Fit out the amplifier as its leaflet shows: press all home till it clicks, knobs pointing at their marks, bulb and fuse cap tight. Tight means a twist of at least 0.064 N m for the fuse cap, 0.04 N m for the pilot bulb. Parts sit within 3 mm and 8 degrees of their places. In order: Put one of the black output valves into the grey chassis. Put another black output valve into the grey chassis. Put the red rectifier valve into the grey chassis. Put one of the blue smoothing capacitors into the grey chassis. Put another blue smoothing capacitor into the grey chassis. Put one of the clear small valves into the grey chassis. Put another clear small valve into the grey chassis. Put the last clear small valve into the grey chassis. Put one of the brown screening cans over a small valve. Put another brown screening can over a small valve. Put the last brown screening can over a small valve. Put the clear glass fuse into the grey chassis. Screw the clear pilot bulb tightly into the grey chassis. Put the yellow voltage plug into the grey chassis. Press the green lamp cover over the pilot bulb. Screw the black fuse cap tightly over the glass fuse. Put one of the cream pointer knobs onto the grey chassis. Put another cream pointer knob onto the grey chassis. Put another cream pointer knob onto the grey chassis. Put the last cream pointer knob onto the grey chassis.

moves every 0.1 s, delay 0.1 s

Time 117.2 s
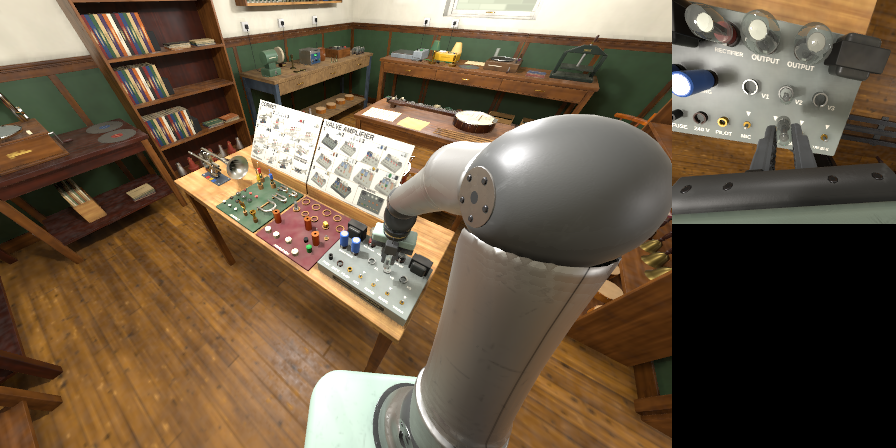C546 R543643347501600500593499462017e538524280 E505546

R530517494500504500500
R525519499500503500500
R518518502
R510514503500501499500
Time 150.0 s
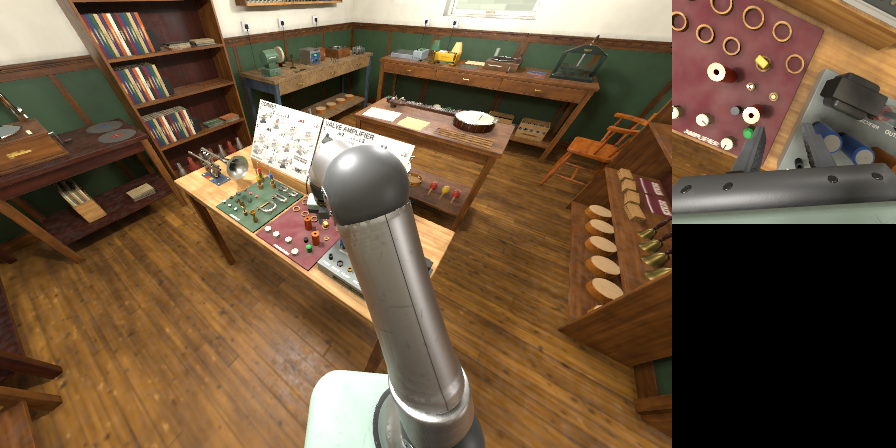C546 R493643391504598518599498489043e510541303 E505546

R474510530496485501500
R474511530496486500500
R476515528496488500500
R478520526497490501500
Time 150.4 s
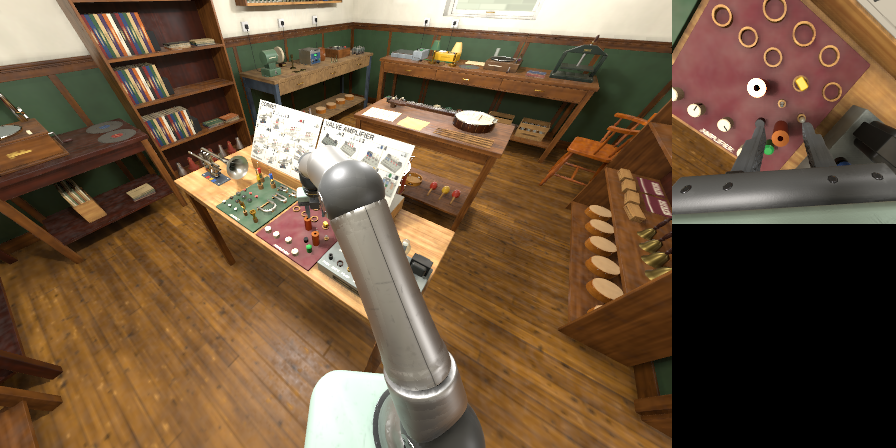C546 R481648405500599512599498513043e507555318 E505546

R483522521499494501500
R487524515500497500500
R491524509
R495524505
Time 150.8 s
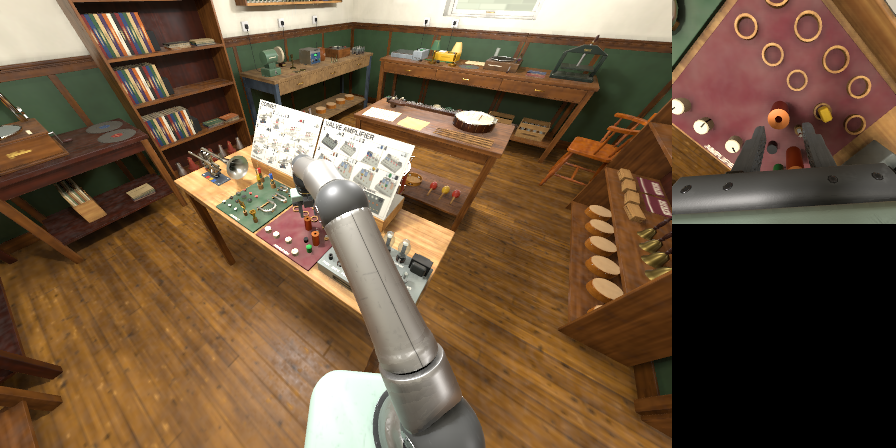C546 R473657414499600508597499523043e504570328 E505546

R497520502
R498516500
R499511499
R500507499
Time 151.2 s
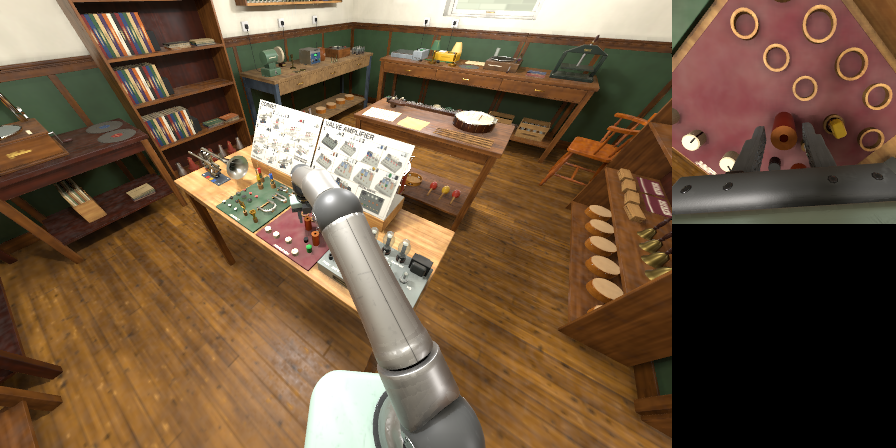C546 R472666415499600508597499523043e503576330 E505546

R500504500
hold
hold
hold
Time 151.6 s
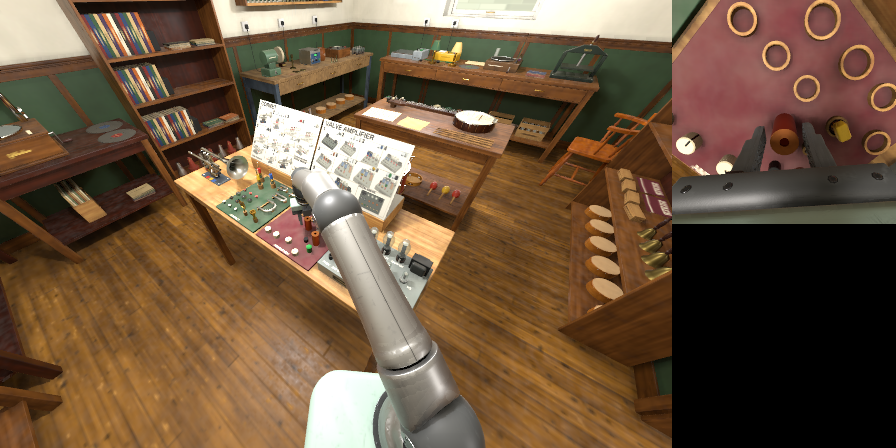C546 R472668415499600509597499523043e502577331 E505546

R500500500500500500492
hold
hold
R500500500500500500492
hold
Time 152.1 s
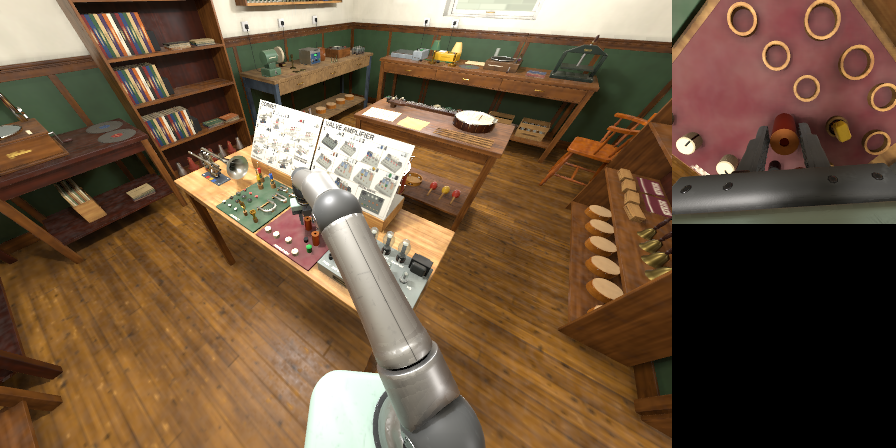C546 R472668415499600509597499523029e502577331 E505546

R500500500500500500492
hold
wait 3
R500498500
R500495499
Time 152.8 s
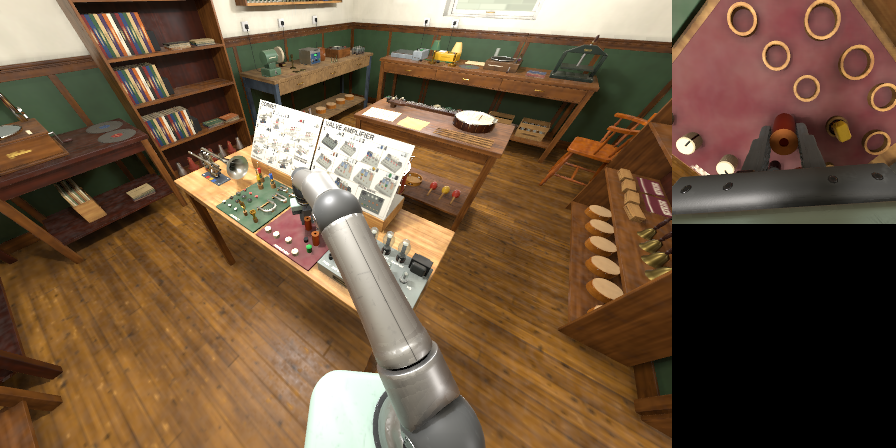C546 R472668415499600509597499523028e502577331 E505546

R501488499
R502481498
R504472495500501500500
R505467491500502501500
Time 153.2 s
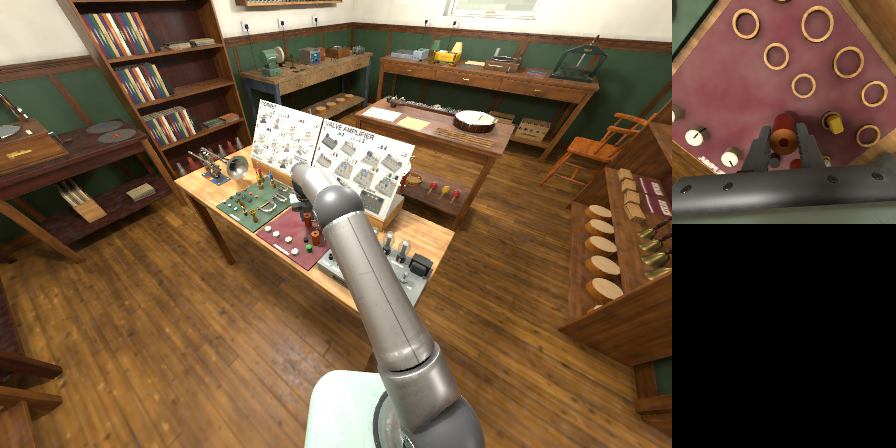C546 R472662414499600509597499523028e503573329 E505546

R508466487500503501500
R512469483499504500500
R517474477499504500500
R522479473500505500500e507465474
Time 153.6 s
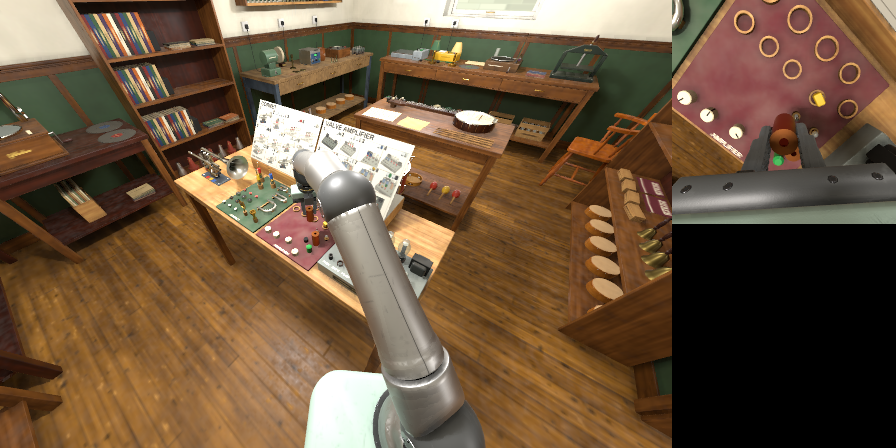C546 R477648408498600509598500518028e506561323 E505546

R525484469500507500500e508466472
R525488467500507499500
R527488466499507499500
R528487466499507500500
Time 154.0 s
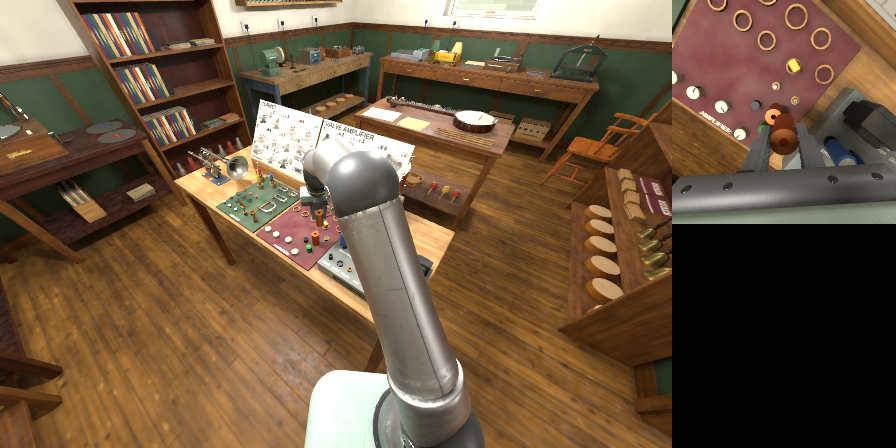C546 R488641394499600509600500509028e510546310 E505546

R528487467499507500500
R529488469500507500500
R531491472500507500500
R534495475499507500500
